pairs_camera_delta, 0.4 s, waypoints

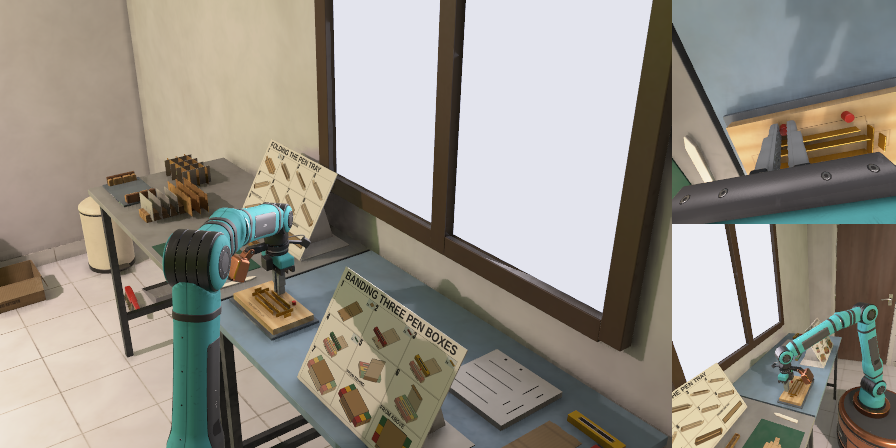R -162 185 2112, 2 90 43, 56 35 -75, 10. Base. Camera 1115, -2 -90 -43

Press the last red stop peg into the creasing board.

position x=+1 y=+0 z=+0 rotation rx=-0.1 ry=+0.0 rz=+0.1 grip=+14 | base forward=+0 left=+0 turn_left=+0.0
